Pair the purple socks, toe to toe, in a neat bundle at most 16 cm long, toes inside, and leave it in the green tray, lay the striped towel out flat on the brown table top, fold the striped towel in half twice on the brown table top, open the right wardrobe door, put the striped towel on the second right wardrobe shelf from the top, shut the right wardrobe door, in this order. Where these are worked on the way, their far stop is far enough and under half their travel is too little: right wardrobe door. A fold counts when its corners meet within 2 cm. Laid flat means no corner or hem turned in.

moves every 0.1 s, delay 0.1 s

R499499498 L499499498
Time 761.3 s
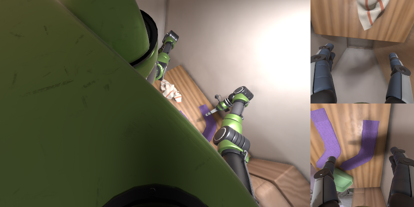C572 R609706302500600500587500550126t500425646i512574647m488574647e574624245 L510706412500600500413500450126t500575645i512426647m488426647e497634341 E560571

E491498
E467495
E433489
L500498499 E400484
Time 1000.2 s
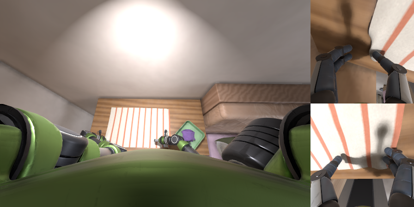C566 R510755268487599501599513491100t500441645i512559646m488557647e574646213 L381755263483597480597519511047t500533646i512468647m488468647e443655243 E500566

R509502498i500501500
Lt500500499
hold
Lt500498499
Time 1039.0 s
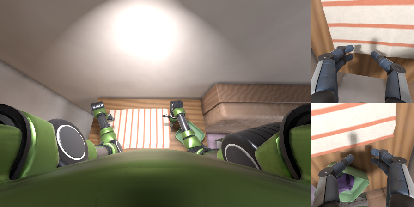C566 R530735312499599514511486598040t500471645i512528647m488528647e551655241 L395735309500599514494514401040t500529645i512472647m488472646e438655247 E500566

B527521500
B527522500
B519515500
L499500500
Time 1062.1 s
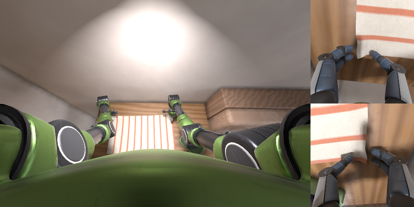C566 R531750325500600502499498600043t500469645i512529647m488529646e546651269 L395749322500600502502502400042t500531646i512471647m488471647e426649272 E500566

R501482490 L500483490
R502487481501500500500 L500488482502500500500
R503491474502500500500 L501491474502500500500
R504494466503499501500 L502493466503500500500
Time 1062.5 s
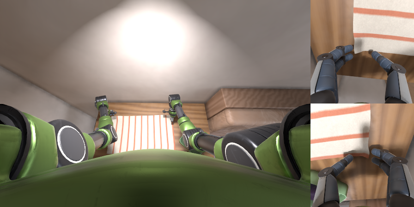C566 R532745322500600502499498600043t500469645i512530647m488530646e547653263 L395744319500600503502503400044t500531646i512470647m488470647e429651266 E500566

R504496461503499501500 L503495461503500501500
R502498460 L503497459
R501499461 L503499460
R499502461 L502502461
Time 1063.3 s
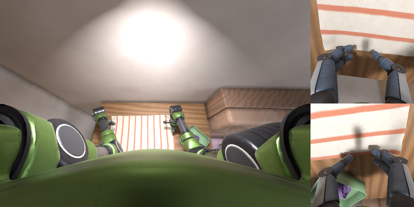C566 R532745300499600503498497600043t500469645i512530647m488530646e551655240 L395745297500600504502504400044t500531646i512470647m488470647e439655246 E500566

R501516480497500500500 L501517483497500500500
R501516488497500500500 L502516490
R501515493 L501514494498500500500
R500511497 L501509497
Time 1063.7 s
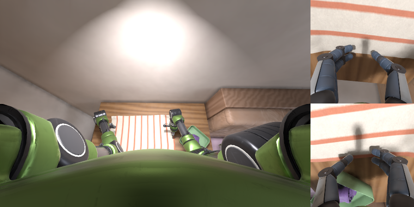C566 R532750294500600500498500600043t500469645i512530647m488530646e552655238 L396750291500600501502501400044t500531646i512470647m488470647e439655245 E500566

R500506498
hold
hold
hold
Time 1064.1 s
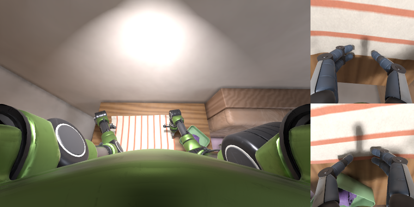C566 R532752294500600500498500600043t500469645i512530647m488530646e552655239 L396752291500600500502500400044t500531646i512470647m488470647e439655246 E500566

R501502499 L502503499
R500505499t500501500i500499500 L503507500t500499500i500501500m500501500
R500508499m500499500 L503510500
R500509499 L502510500
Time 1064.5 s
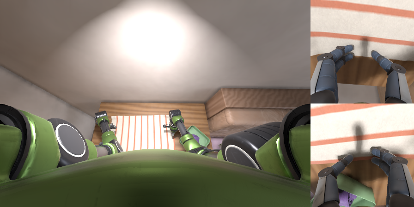C566 R532753294500600500498500600043t500469645i512530647m488530646e552655239 L396753291500600500502500400043t500531646i512470647m488470647e438655247 E500566

R500507499
L501504499
hold
hold
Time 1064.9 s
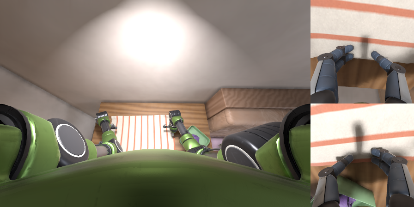C566 R532756294500600500498500600042t500470645i512529647m488529646e552655240 L397756291500600500502500400042t500530646i512471647m488471647e438655248 E500566

R500500499
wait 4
R501501499 L500500499
R501502499 L501502499
R500503499
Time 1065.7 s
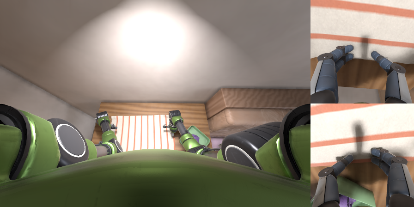C566 R532756294500600500498500600042t500470645i512529647m488529646e551655241 L397756291500600500502500400042t500530646i512471647m488471647e438655248 E500566

R500503499 L501503499
R500503499 L500503499
R500503499
R500503499 Lt500500499
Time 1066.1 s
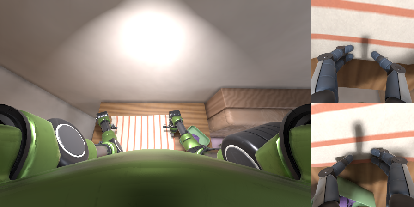C566 R532757294500600500498500600041t500470645i512529646m488529646e551655241 L396756291500600501502501400042t500530646i512471647m488471646e437655248 E500566

L500502499
Rm500501501 Li500500499m500499500
hold
hold
Ri500501501m500502501 Li500499500m500499501
hold
L501501499499500500500t500500501i500500501
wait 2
Rt500503499i500498500m500499500 Lt500497499i500502500m500501500
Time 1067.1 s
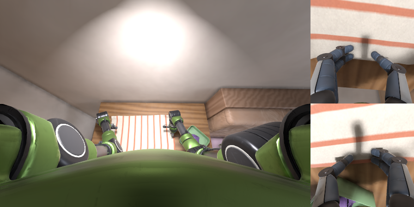C566 R532757294500600500498500600041t500470645i512529646m488528646e551655241 L396756291500600501502501400041t500530646i512471646m488471646e437655248 E500566

Rt500509498i500493499m500494499 Lt500490498i500507499m500507499
R500502499t500515496i500489498m500489498 L500502499t500484495i500512497m500512497
Rt500514496i500489498m500489498 Lt500486496
Rt500515495i500487497m500487497 Lt500485495i500513497m500513497
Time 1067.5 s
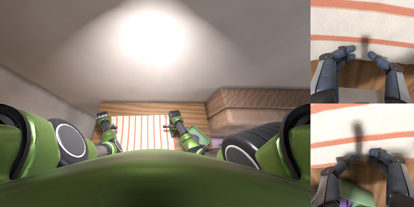C566 R532757294500600500498500600024t500480643i512522645m488522645e551655241 L397757291500600501502501400023t500519643i512478645m488479645e437655248 E500566

Rt500507499i500492499m500492499 Lt500494499i500507499m500507500
R501501498t500501501i500497500m500497500 L500500499t500500501i500503501m500502501
Rt500497503m500500502 L501501499t500504503i500499502m500499502
R501502499t500496503i500502502m500502502 L501502499t500504503
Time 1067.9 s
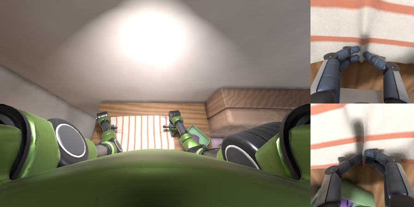C566 R532757294500600500498500600008t500489641i512514644m488513644e551655241 L396757291500600500502500400008t500511641i512486644m488486644e437655249 E500566

R500503499t500496502m500502502 L501503499t500504503i500498502m500498502
Rt500487503i500512503m500513503 Li500497502
R500500500t500485503i500515503m500515503 L500500500m500497502
Rt500484503i500516503m500517503 Lm500498502
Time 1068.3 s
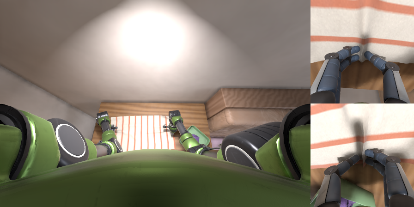C566 R532757294500600500498500600016t500483644i512516645m488516645e551655242 L396757291500600500502500400009t500513643i512486645m488486645e437655249 E500566

Rt500488502i500514502m500514502 Li500498501m500498501
Rt500492501m500511502 Lt500502501m500499501
Lt500501501i500499501
Rt500498500
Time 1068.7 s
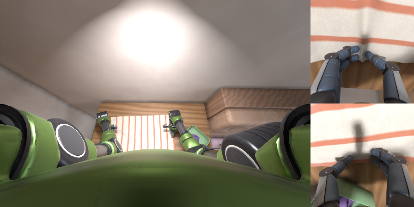C566 R532757294500600500498500600041t500470646i512528646m488528646e551655242 L396757291500600500502500400011t500514644i512486646m488486645e437655249 E500566

Rt500499500i500504501m500504501
Rt500500501i500503501
Rt500501500i500502501m500503501
R500501499t500497500i500505501m500506501 Lt500502501
R500499500
R500497500
R500497502t500498500
R500499503t500501500i500499500m500501500
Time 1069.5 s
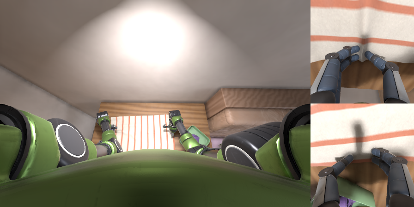C566 R532756294500600500498500600044t500469646i512531647m488531647e551655241 L396756291500600500502500400011t500514644i512486646m488486646e437655249 E500566

R500501503t500507499i500493499m500493499
R500503502t500514496i500488497m500488497
R500503500t500501500i500498500m500498500
Rt500501500i500498500m500498500
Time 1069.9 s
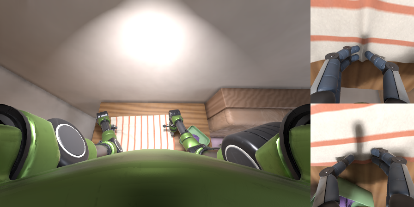C566 R532756295500600500498500600035t500475645i512527646m488528646e551655242 L396756291500600500502500400011t500514644i512486646m488486646e437655249 E500566

Rt500493502i500504501m500503501
Ri500504501m500503501
Rm500504501
Rt500497500i500504501m500504501
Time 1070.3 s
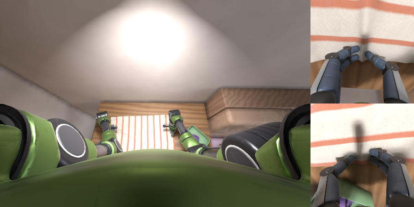C566 R532757295500600500498500600035t500473645i512526646m488526646e551655243 L396756291500600500502500400011t500514644i512486646m488486646e437655249 E500566

Rm500504501
Rt500498500i500504500 Lt500502501
Rm500504501 Lm500498501
R500502500 Lt500503501i500498501
Ri500503501
Lt500504501
Rt500502500i500500501m500501501 Li500498501m500498501
Rt500505499i500497500m500497500 Lt500504501m500497501
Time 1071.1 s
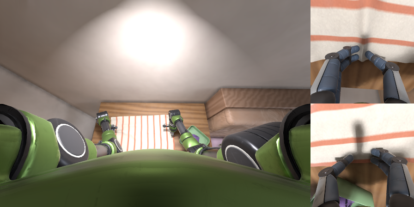C566 R532757295500600500498500600040t500470645i512529646m488527646e551655243 L396756292500600500502500400013t500515645i512485646m488486646e437655249 E500566

Rt500513497i500491498m500491498 Li500497501
Rt500518494i500486496m500486496 Lt500504502
R501502498t500516495i500486497m500486497
Ri500490498m500490498 Lm500497501
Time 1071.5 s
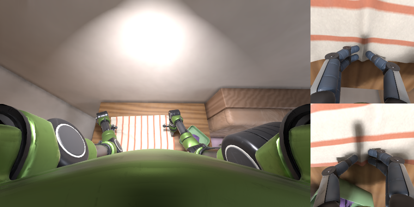C566 R532757295500600500498500600016t500485641i512519644m488518644e551655243 L396756291500600500502500400015t500516645i512485646m488485646e437655249 E500566

R500500499t500502501i500496500m500496500 Lm500497501
R500501499t500497503i500500502m500500502 Li500498501
R500502499t500495503i500503502m500502502 Lm500498501
R500503499t500496503i500503502m500503502
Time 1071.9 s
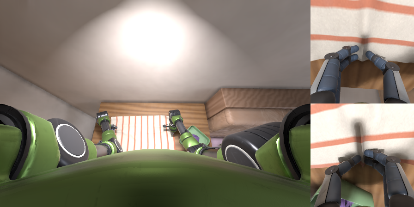C566 R532757295500600500498500600006t500488642i512513644m488511644e551655243 L396756291500600500502500400016t500517645i512484647m488483647e437655249 E500566

Rt500497502m500503502 Lt500504501
R500503499t500497502i500504502m500504502
R500502499 Lm500499501
Rt500496502i500505502m500505502 L501502499
Rt500493502i500506502m500507502
R500502499t500492502i500507502m500509502
R500502499t500492502i500507502
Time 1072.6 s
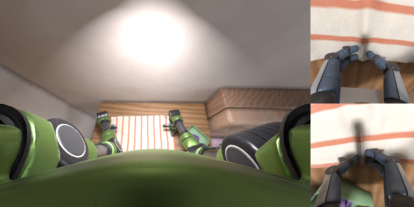C566 R532757295500600500498500600012t500485644i512515645m488514644e551655243 L396756292500600500502500400017t500518646i512483647m488484647e437655249 E500566

R500502499t500492502i500507502m500508502 Li500499500
Rt500496502i500504502m500504502
Rt500501500i500500501m500501501 Lt500502501
R500502499t500507498i500496499m500496499 Lm500499500
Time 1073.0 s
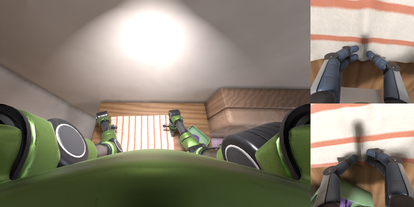C566 R532757295500600500498500600020t500481645i512518645m488518645e551655243 L396756292500600500502500400017t500518646i512483647m488484647e437655249 E500566

Rt500512496i500492498m500492498
Rt500511496i500492498m500492498
Rt500514494i500488497m500488497 Lt500501501i500500501
Rt500509497i500492498m500492498 Li500501500
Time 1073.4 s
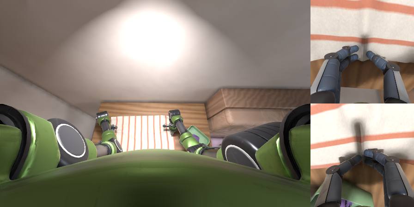C566 R532757295500600500498500600002t500491641i512511644m488511644e551655243 L396756291500600500502500400017t500518646i512483647m488483647e437655249 E500566

R500501499t500504499i500496499m500496499 Lm500500501
R500501499t500500502i500499501m500500501
R500502499t500498502i500501501m500501501
Rt500496503i500502502m500502502
Rm500503502
Rt500497502 L501502498t500498500i500503500m500503500
Rt500497502i500503502m500504502 Lt500495499i500504499m500504499
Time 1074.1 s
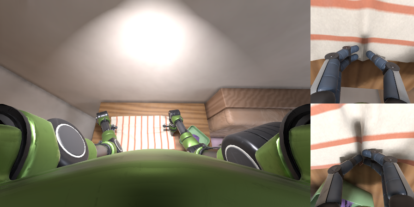C566 R532757295499600500498500600000t500492643i512508644m488508644e551655243 L396756292500600500502500400017t500518646i512484647m488484647e437655249 E500566

Rt500495502i500504502m500505502 Lt500490496i500507497m500508497
R501502499t500494502i500505502 Lt500488495i500508497m500509496
Rt500496502i500502502m500503502 L500501500m500508497
Rt500500501i500502501m500502501 Lt500490495i500508497m500509497
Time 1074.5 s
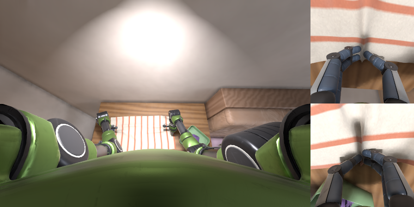C566 R532757295500600500498500600001t500491644i512509644m488509644e551655243 L397757291500600500502500400002t500509643i512490645m488490645e437655249 E500566

Rt500505498i500498500m500498500 L500501500t500489495i500509497m500509497
R501502499t500510496i500494498m500494498 L500502499t500490496i500508497
Rt500509496 L501503499t500491496
Rt500506498i500496499m500497499 Lt500492497i500506498m500506498
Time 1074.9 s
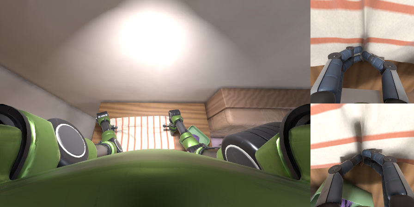C566 R532757295500600500498500600000t500493643i512508644m488508644e551655243 L396757291500600500502500400000t500507642i512492644m488493644e437655249 E500566

Rt500504499i500497500m500498500 Lt500493497
R500502498t500503499i500498500m500499500 Lt500494498i500505499m500505499
Rt500504499i500497500m500498500 Lt500493497i500506498
Rt500511495i500492497m500493497 L500502499t500486493i500511495m500511495
Rt500518490i500486494m500487494 Lt500483491i500513494m500513494
Ri500485494m500486494
Rt500518490 Lm500513494
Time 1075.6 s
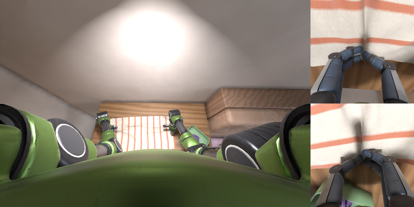C566 R532757295499600500498500600000t500494643i512507644m488506644e551655243 L396757291500600500502500400000t500506642i512493644m488494644e437655249 E500566

Ri500486494
hold
Ri500486494
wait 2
R501497499 L501497499
R501493499501500500500 L501492499501500500500
R501485499502500500500 L501486499502500500500i500513494
R501478498503500500500 L500479498503500500500i500513494
R501473497505500500500 L501474498505500500500
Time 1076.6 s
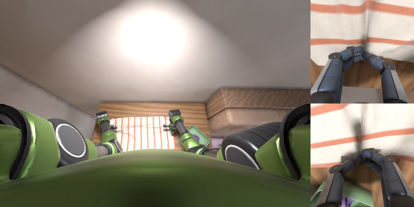C566 R532754295500600501498499600000t500494643i512507645m488506644e551655241 L397754291500600501502501400000t500506642i512493644m488494644e438655247 E500566

R500471497506500500500 L501471498506500500500
R500470498507500500500 L501469500507500500500
R500469499508501500500 L499467502508500501500
R501468500509501500500 L499466504509501500500
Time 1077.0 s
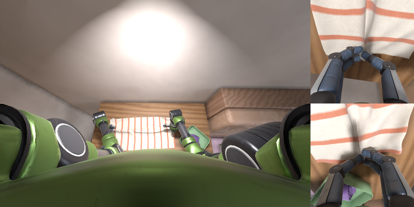C566 R532746295500600507498493600000t500494643i512507645m488506644e553654234 L397746291500600507502507400000t500506642i512493644m488494644e442655242 E500566

R502467499509501500500 L498466504509501500500
R502466499509500500500 L498466504509501500500
R501466499509500500500 L498467503509501500500
R501467500510500500500 L499467503509500500500
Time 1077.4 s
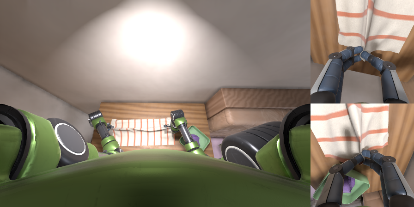C566 R532735295500599517499483599000t500494643i512507645m488506644e556653225 L396735293500599517501517401000t500506642i512493644m488494644e446654236 E500566

R501467500509501500500 L500467502509500500500
R500467499509501500500 L501467503509500500500
R500465499509500500500 L502466503509501500500
R500465499509500500500 L502466503509501500500
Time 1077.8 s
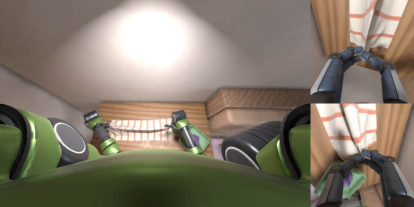C566 R532725296500596526500474596000t500494643i512507645m488506644e559651218 L396725294500596526501526404000t500506642i512493644m488493644e450653232 E500566

R500465498509500500500 L502466502509501500500
R500466498509501500500 L501466502509500500500
R501467497508501500500 L500467502509500500500
R500467498508500500500 L500467502508500500500
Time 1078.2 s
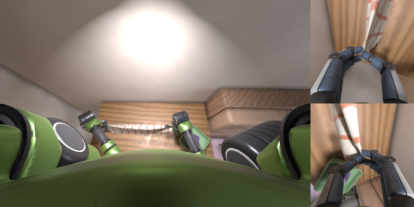C566 R532714296500593536500464593000t500494643i512507645m488506644e562648213 L396714296500593536500536407000t500506642i512493644m488493644e454653229 E500566

R499468499507500500500 L500467502507500501500
R499470500507500500500 L502468502507501500500
R500472500506500500500 L502471502506501500500
R501477500506500500500 L500476502505500500500
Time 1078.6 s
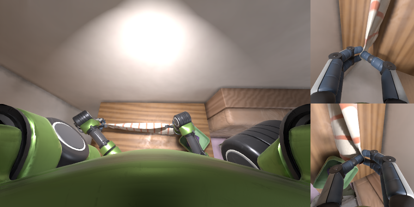C566 R532704296500590543500457590000t500494643i512507645m488506644e565646209 L396704297500590543500543410000t500506642i512493644m488493644e456652228 E500566

R501481500 L499482501504500500500
L499489500
R500493500
hold
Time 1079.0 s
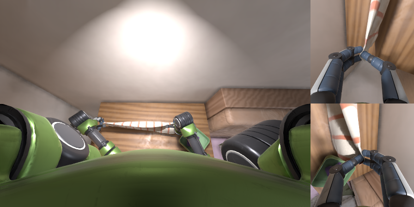C566 R532698296500589546500454589000t500494643i512507645m488506644e567645207 L396698297500589547499547411000t500506642i512493644m488493644e457652228 E500566

L500499500
hold
hold
hold
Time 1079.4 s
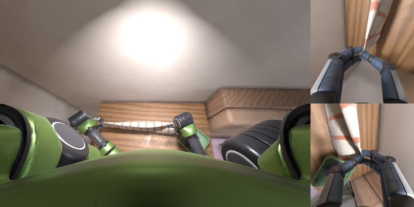C566 R532698296500589546500454589000t500494643i512507645m488506644e567645207 L396698297500588547499547412000t500506642i512493644m488493644e458652227 E500566

hold
R500500500 L499500500
hold
hold
